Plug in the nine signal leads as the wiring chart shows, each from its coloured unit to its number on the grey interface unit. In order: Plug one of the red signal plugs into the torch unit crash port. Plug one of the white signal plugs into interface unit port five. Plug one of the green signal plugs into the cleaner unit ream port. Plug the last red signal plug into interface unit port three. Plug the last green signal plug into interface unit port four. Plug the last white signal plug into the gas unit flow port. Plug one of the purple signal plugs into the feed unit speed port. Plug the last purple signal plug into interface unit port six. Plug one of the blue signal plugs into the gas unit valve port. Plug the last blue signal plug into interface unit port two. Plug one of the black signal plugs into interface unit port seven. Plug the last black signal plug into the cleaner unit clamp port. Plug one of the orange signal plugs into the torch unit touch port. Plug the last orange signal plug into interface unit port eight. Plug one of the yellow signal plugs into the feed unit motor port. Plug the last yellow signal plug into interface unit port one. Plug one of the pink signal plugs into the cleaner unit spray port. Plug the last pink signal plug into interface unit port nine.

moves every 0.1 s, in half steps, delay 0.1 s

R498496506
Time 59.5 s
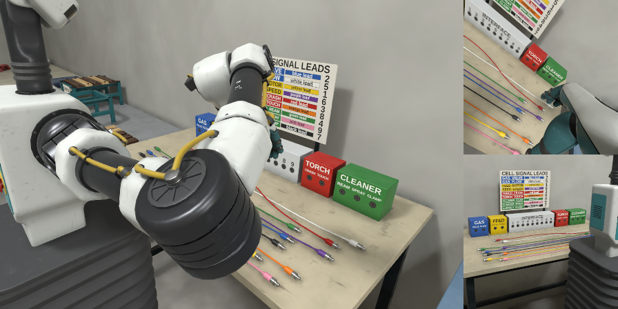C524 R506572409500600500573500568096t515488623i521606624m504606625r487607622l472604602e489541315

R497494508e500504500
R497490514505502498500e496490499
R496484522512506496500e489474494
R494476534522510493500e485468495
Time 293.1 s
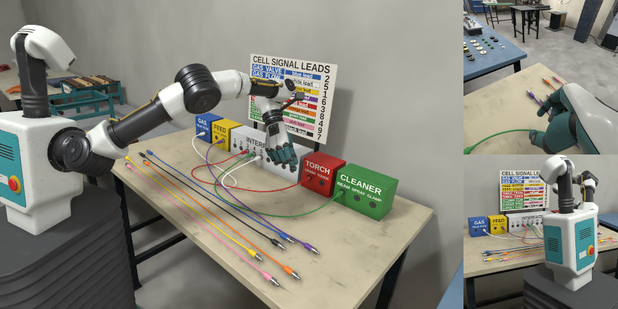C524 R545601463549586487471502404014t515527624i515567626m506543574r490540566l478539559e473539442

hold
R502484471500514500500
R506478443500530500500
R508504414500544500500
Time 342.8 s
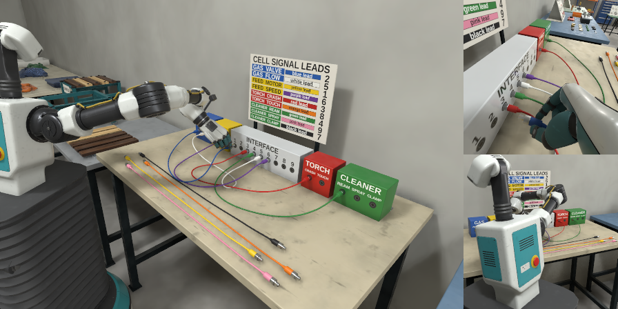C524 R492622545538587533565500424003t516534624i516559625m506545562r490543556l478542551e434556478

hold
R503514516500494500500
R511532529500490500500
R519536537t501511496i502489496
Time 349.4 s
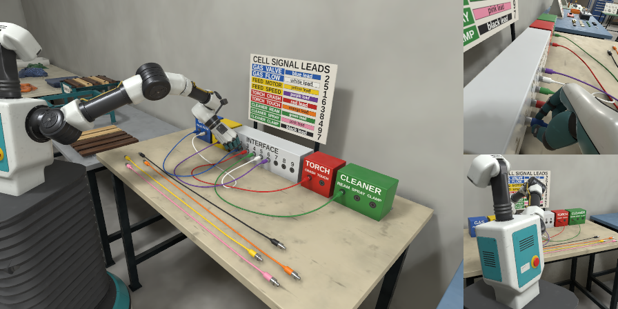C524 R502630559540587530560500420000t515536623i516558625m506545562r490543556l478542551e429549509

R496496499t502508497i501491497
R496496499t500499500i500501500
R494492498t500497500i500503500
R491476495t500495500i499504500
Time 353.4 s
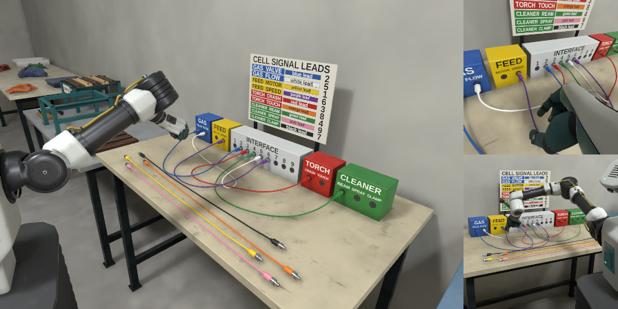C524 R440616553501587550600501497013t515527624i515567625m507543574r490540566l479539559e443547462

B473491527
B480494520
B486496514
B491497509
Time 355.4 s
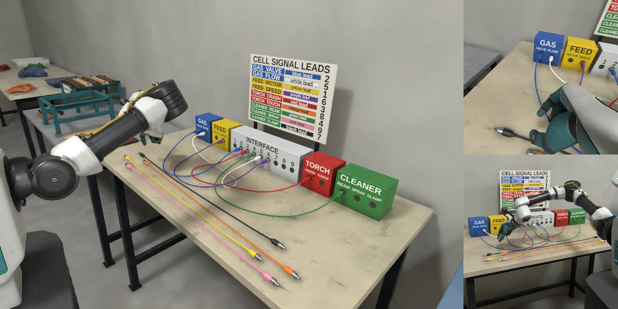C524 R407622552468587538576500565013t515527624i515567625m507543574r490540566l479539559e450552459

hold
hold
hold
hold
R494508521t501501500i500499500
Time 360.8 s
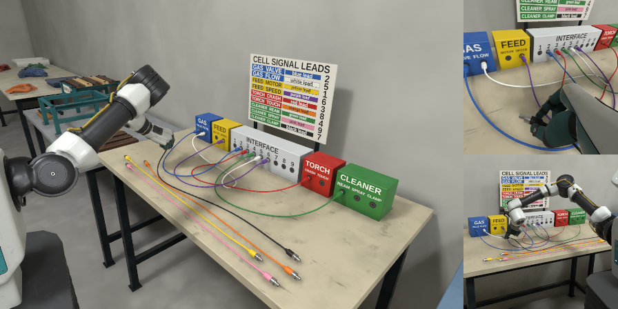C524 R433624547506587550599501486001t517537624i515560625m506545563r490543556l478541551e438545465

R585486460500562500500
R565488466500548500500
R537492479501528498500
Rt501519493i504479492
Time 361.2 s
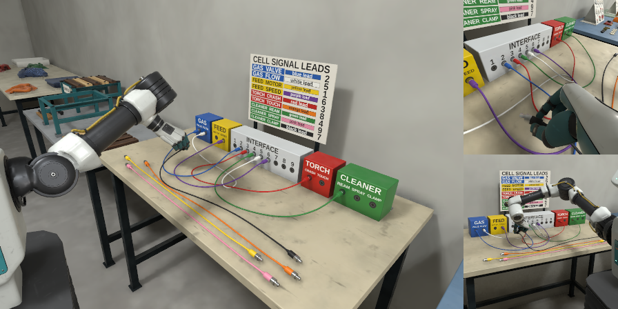C524 R449622539524587544586501450001t517537624i515561625m506545563r490543556l478541551e441549465

Rt500512496i502486495m500500499r500501499
Rt500510497i502489496
hold
hold
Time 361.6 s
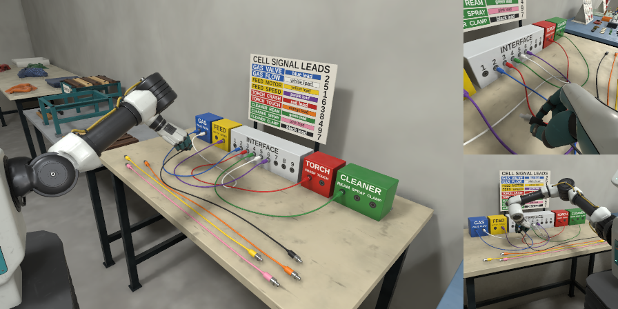C524 R450622539526586543585500448002t517536625i515561625m506545562r490543556l478541551e441549465

Ri502489497
R501496496
hold
hold
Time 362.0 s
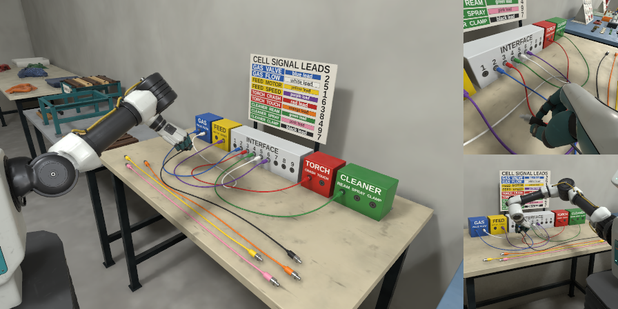C524 R450622539526586543585500448002t517536625i516561626m506545562r490543556l478541551e441549465

hold
hold
hold
hold
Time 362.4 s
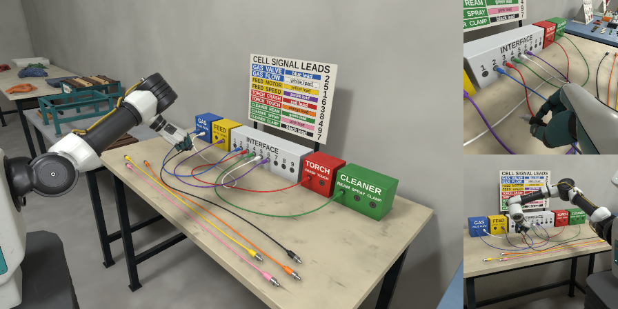C524 R450622539526586543585500448002t517536625i516561626m506545562r490543556l478541551e441549465

B498498499
B495493495
B489486490
B484480485
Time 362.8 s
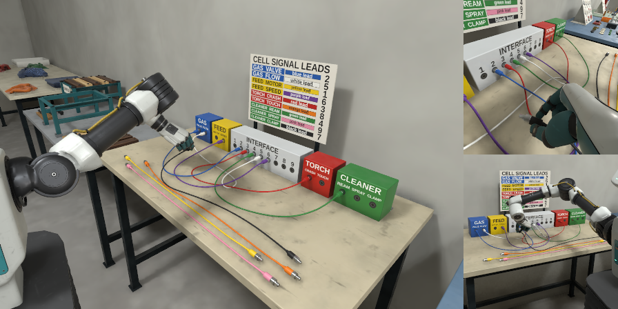C524 R455622538527586543584500447002t517536625i516561626m506545562r490543556l478541551e446549463

B479474481
B476470477
R499494497 B473468475
B473467474
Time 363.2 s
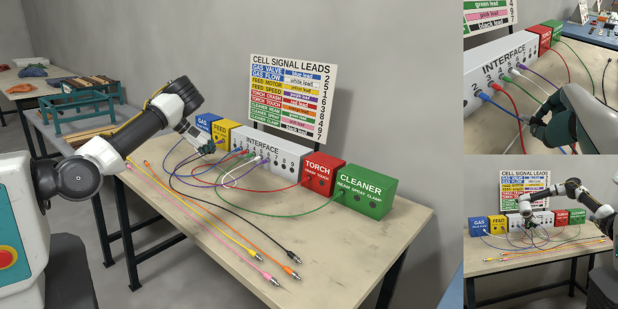C524 R482622529529586541581501441002t517536625i516561626m506545562r490543556l478541551e467549456

R497494497500500500500 B474468475
B476470477
B478473480
B483478484
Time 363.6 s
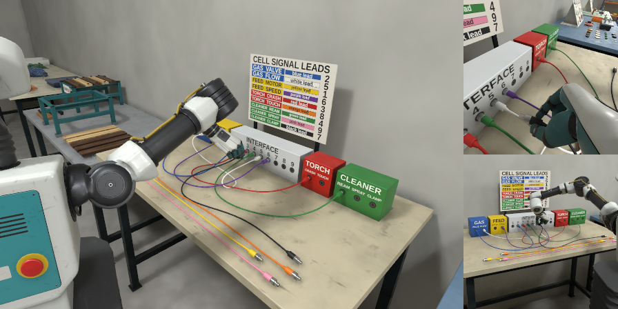C524 R509622519532587539577501436002t517536625i516561626m506545562r490543556l478541551e489549447

B488485488
R494494498 B493492493
hold
hold
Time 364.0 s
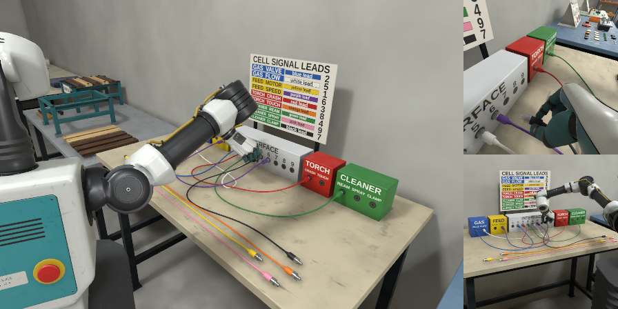C524 R517622514533586538575501434002t517536625i516561626m506545562r490543556l478541551e496549443

hold
hold
hold
hold
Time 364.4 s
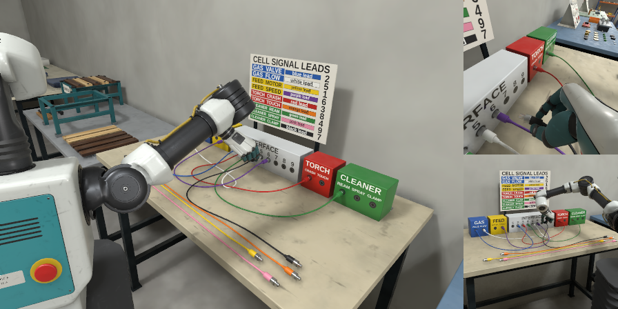C524 R517622515533587538575500434002t517536625i516561626m506545562r490543556l478541551e496549443

hold
hold
hold
R504496495500502500500
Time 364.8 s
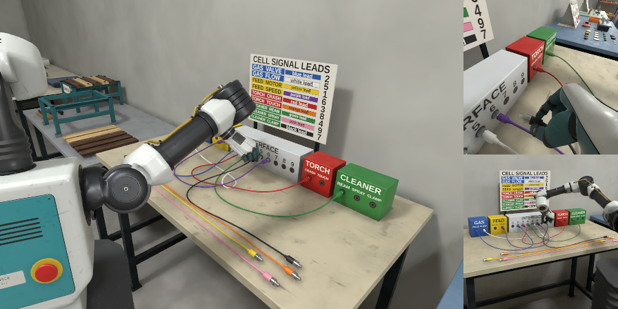C524 R517622515533587538575500434002t517536625i516561626m506545562r490543556l478541551e496549443

R524498487500510500500
R544504480500516500500
R548522490500514500500
R542538507501510498500
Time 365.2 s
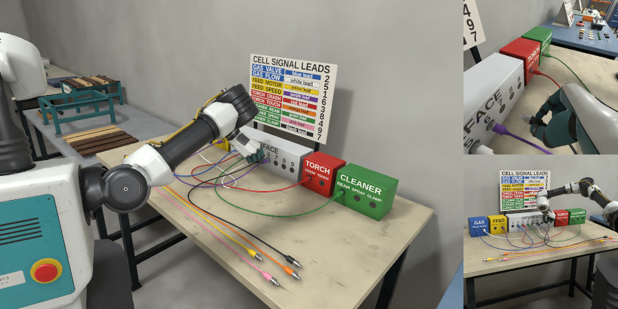C524 R524624513535587535570501428002t517536625i516561626m506545562r490543556l478541551e498553443

R533538520
R523526523t500513495i502486495m500500501
R514508514t500516494i502484494
Rt500518493i503481493
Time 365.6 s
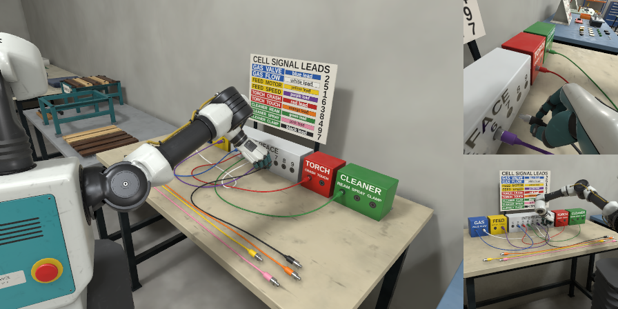C524 R530631517537586534568500427002t517536624i516560625m506545562r490543556l478541551e494555449

Rt500511496i502488496m500501500
Rt500510497
hold
Rt500511497
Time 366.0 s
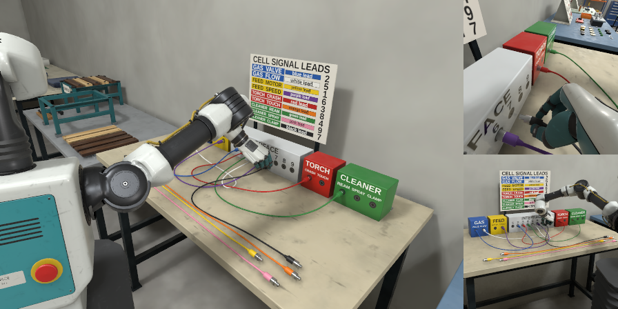C524 R530630517537586534568500427003t516535624i516560625m506545562r490543556l478541551e494555449

R501496498
R508496503
R514496507
R512496509
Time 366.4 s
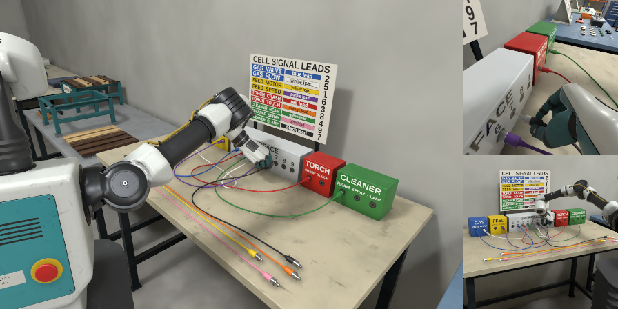C524 R532631518537586534568500427003t516535625i516560625m506545562r490543556l478541551e493555450

R509496505
R505496504
R504496501
R502496501
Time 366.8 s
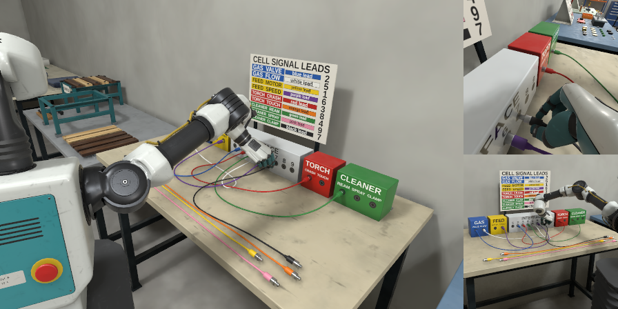C524 R533631520537586534568500427003t516535625i516560625m506545562r490543556l478541551e492556451

R502496501
R502496501
R503494499
hold
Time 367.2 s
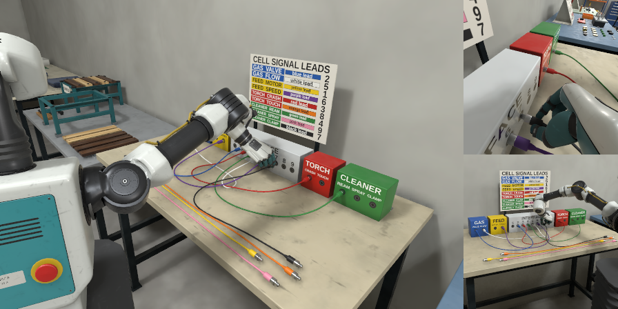C524 R534631520537586534568500427003t516535625i516560625m506545562r490543556l478541551e491556452

hold
Rt502514495i502487495
Rt502516494i502484494
Rt502519493i503482494
R500496500500504500500t503527488i505474488m500499501
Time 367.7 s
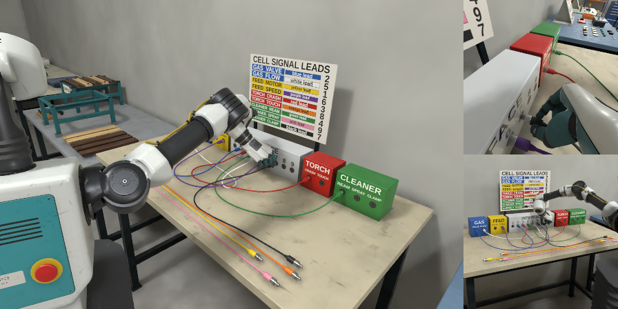C524 R534631521537586534568500427002t516536624i516560625m506546562r490543556l478541551e491556452

R499494504500510500500t504533484i506468484
R498496506500510500500t505533483i507467483
R501498503500504500500
R507500498502496501500m500501500
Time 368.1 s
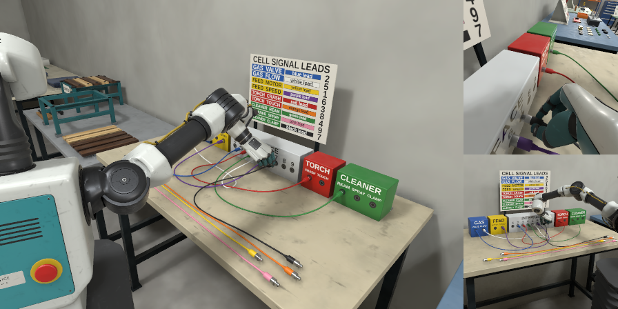C524 R534631521539587532564500423000t516537624i516560625m507544563r490543556l478541551e488557454

R511500498502492501500
R510500497500498500500
R505498504500508500500
R501496509500516500500
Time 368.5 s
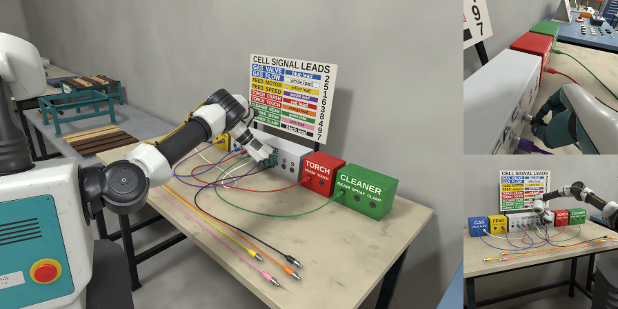C524 R535631521538587533565500424000t515537624i516560625m507545563r490543556l478541551e488558455

R500496511501518498500
R503494510
R507494505502500501500
R510494502502494501500
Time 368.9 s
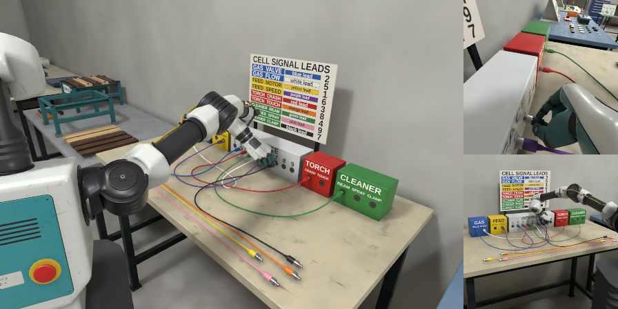C524 R535631522541587528558499418000t514538623i515561626m507545563r490543556l478541551e485560458

Rt508531485
hold
hold
hold
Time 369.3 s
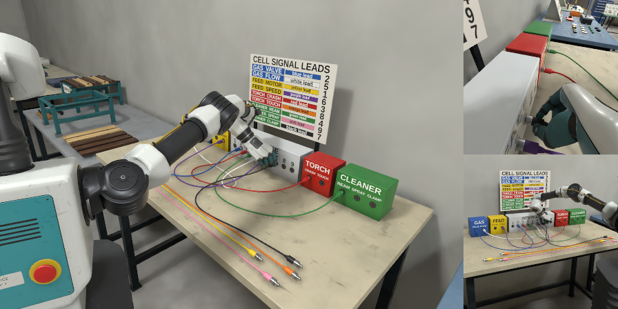C524 R536631522540587530559500420000t514538624i515561625m507545563r490543556l478541551e486560457

hold
R507494498502494501500
R510494495502490501500
R509494499501496498500
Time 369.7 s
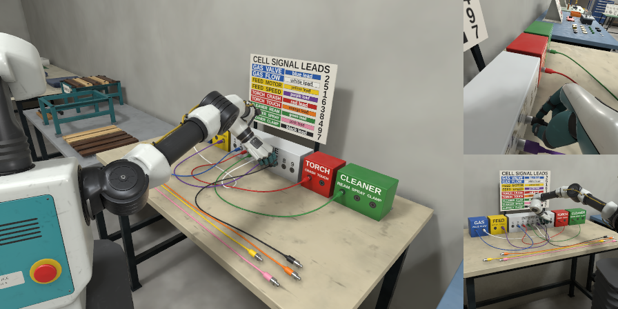C524 R536630522539587531561501421000t514538624i515560625m507545563r490543556l478541551e488559456

R502496505501506498500t509532484
R500498511501512498500
R500500511501510498500
R504500506503500499500
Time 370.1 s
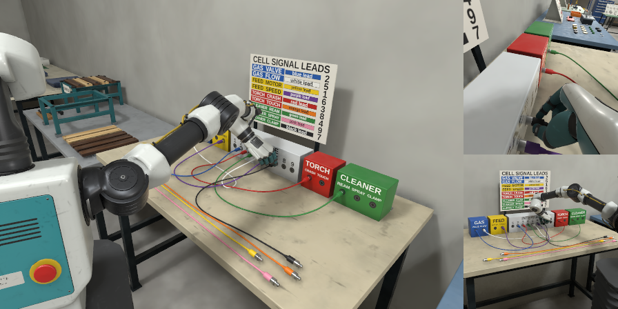C524 R536630523541587529558500418000t513538623i515561625m507545563r490543556l478541551e484561459

R508500501502492501500t511531485
hold
hold
hold
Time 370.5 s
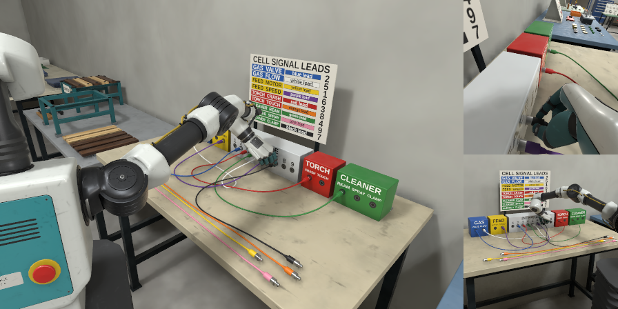C524 R536630523540587530560500420000t514538624i515561626m507545563r490543556l478541551e485561458

R506500502
Rt507521491i504477490
R502498501t502505499i501494499
R500496500500500500500t500499500i500501500
Rt500496500i500503500
R499490497t501492500i500506500m500500501r500499501l500500501
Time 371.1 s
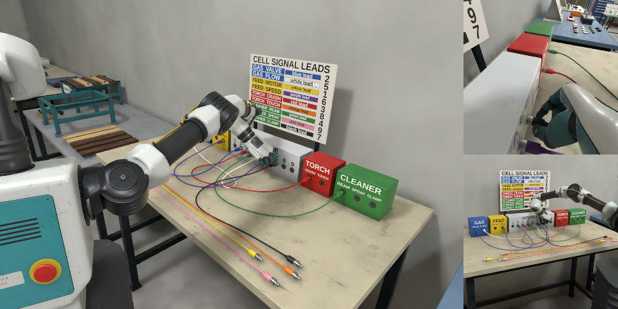C524 R536630523539587529560500420004t513536624i515563626m507545563r490543556l478541551e486560458

R494472494t502489500i500507499m500499505r500498504l500500503
R486452486500498500500t502492500i500505499m500498507r500499503l500499503
R477440475500494500500i500500499m500499504r500498506l501498505
R466442464502492501500t501500500i500498500m500500506r500499504l501499503
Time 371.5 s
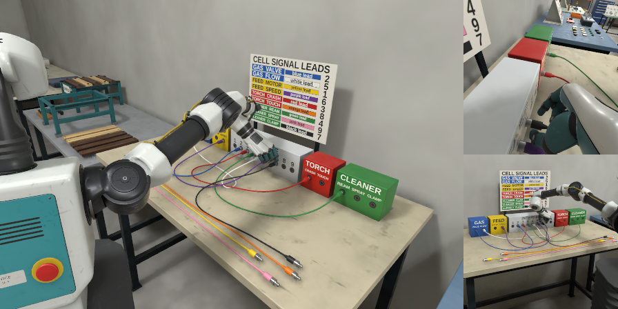C524 R534623522539587530561500421016t515526624i515569625m507544569r490542560l478540554e488555454

R445448459507496505500m500500502r500500504l500500503
R421464454512508509500m500500502r500500502l500500502
R393484455514528516500m500500502r500500502
R377502453514546520500r500500502l500500501
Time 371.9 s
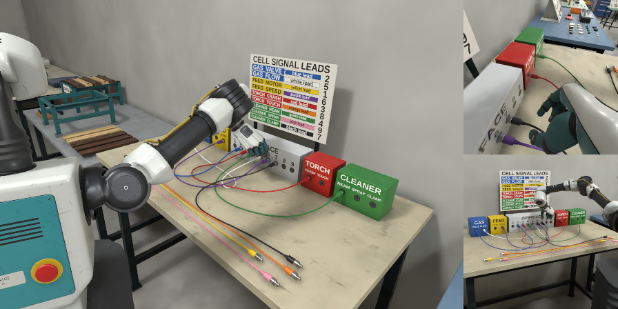C524 R519616513535587535557510418014t515527624i515568625m507544572r490541564l478540558e494548444

R374508450510556520500r500500502l501500501
R379508441505560517500m499500501
R385508435500562513500r500499501
R387510431495562509500l500499501
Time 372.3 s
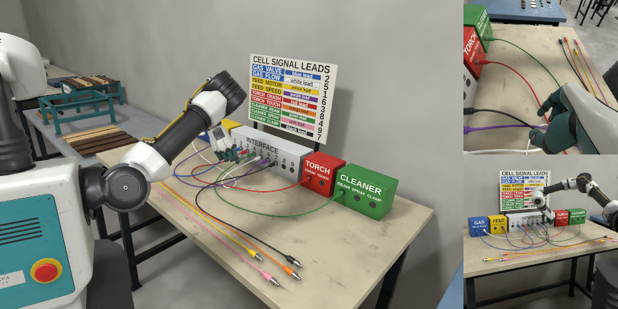C524 R494618502538589525519519404014t515527624i515567625m506543574r490541566l479540559e488543447

R386508427488564504500m500500501
R387506425483564500500
R391504424480562497500
R403506429479556494500
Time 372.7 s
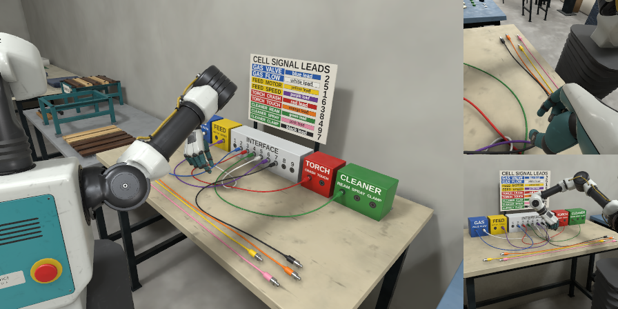C524 R472620487544590498476509403014t515527624i515567625m506543574r490540566l478539559e482541451

R422506440479544493500
R443506458483532494500
R470504478491518497500
R488502491
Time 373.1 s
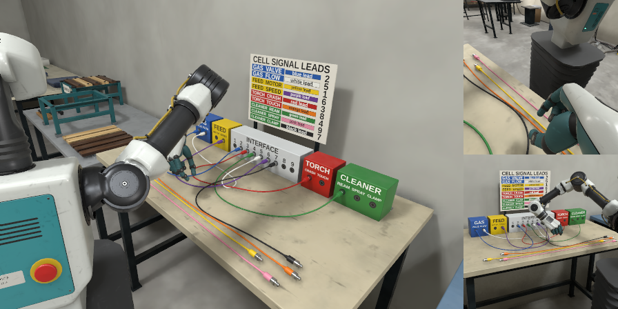C524 R460621477545586477455500411014t515527624i515567625m506543574r490540566l478539560e478542454

hold
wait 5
R499498497
hold
hold
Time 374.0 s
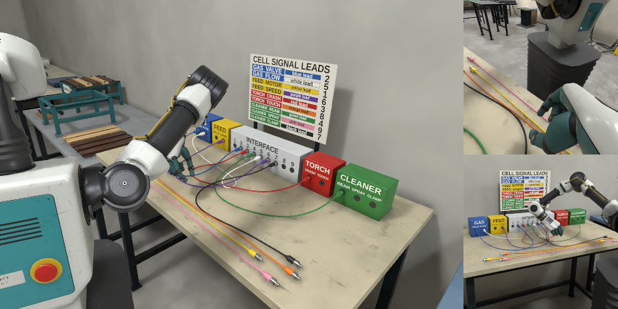C524 R460621477545586477454500411014t515527624i515567625m506543574r490540566l478539560e478542454

hold
B499499499
B494496493
B487492484
B478487475
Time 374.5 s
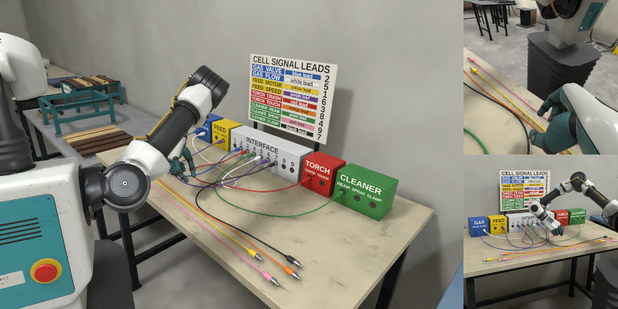C524 R464622475545586476452500412014t515527624i515567625m506543574r490540566l478539560e483542450

B470482466
R502496494 B463478459
B460477454
B457476451
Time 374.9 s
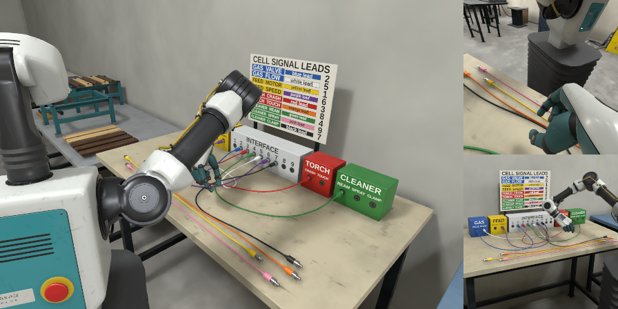C524 R491621456541587471443500418014t515527624i515567625m506543574r490540566l478539560e506542430

B456475450
B457475451
B461478455
B466480461
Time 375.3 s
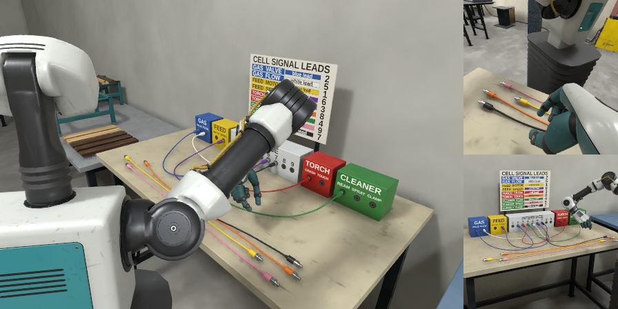C524 R519621430536587466432500427014t515527624i515567625m506543574r490540566l478539560e529542403

B473484468
B481488478
B490494487
hold
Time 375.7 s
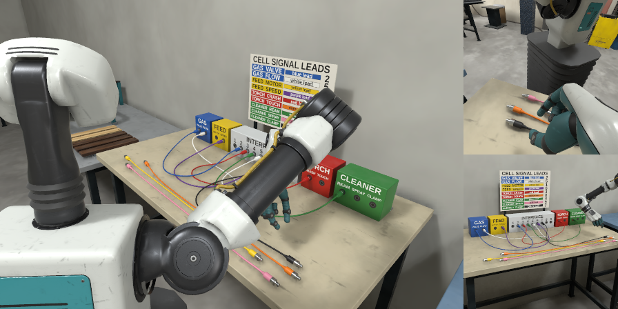C524 R531621415534587464427500432014t515527624i515567625m506543574r490540566l478539560e540542388

hold
hold
hold
hold
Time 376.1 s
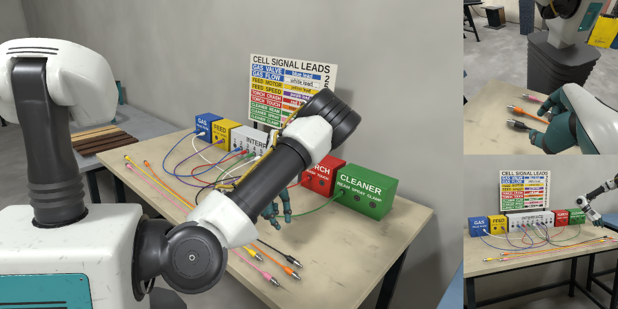C524 R531621416534586463427500432014t515527624i515567625m506543574r490540566l478539560e540542388

hold
hold
hold
R504516482t500499500
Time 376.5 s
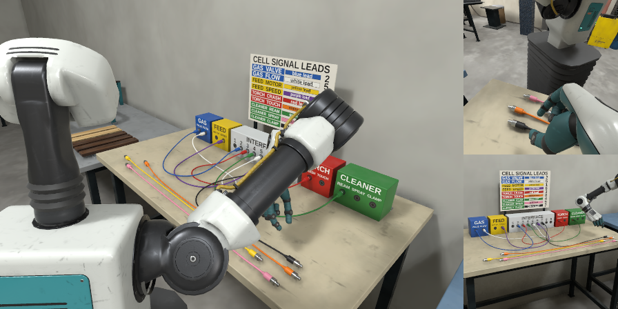C524 R531621416534586463427500432014t515527624i515567625m506543574r490540566l478539560e540542388

R512536466500498500500t500508498i501492498m500500499r500500499l500500499
R520550452500496500500t500502500i500498500m500501500r500501500l501500500
R519552454t500511497i501489497m500500499r500500499l501500499
R512548468t500498501i499502501m500500501r500500501l500500501
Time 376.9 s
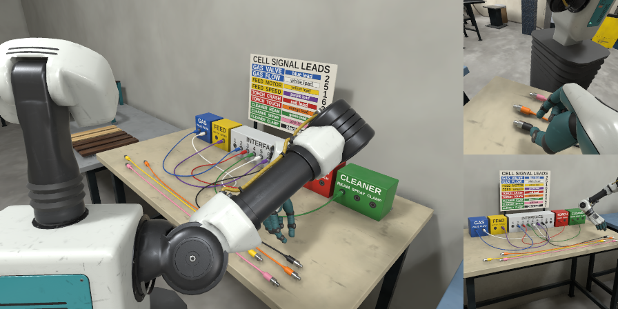C524 R534631408535586464428500431007t515531623i516563624m506544574r490540566l479539559e547548383

R504542484t501508498i501492498m500500499r500500499l500500499
R500532494t500494502i499506502m500500501r500500501l500500501
R499526496i499504501
R499520497t499494502
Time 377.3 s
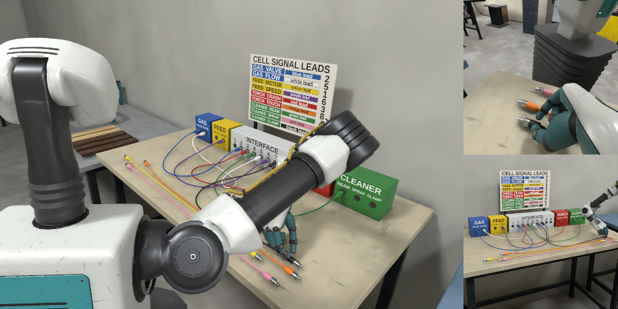C524 R535639406535586463428500431008t516531624i516563625m506544574r490540566l479539560e547552385

R501516498
hold
R498500499
hold
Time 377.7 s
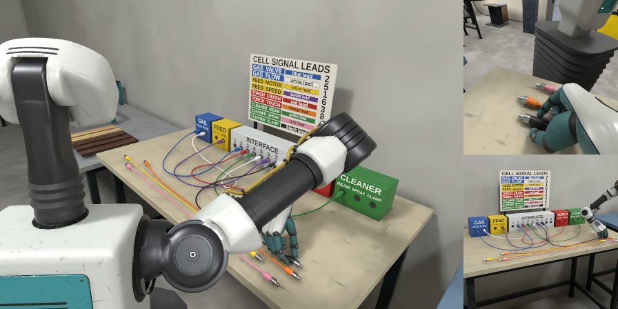C524 R536641407535586464428500431010t516529624i515564625m506544575r490540567l479539560e547552386

Rt499499500
hold
Rt499505500i500496500
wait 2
Rt499505500i501495500
Rt499505500
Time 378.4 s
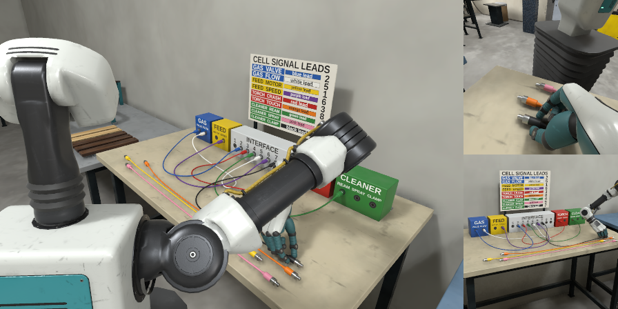C524 R536641407535586464428500431005t516532625i515561625m506544575r490540567l479539560e547552386

Rt499504499i501497499r500500499
Rt500513495i502489495m500500497r500500497l500501498
Rt501521491i503480491l501500497
Rt501524490i503478491m500500497r500500497l501500497
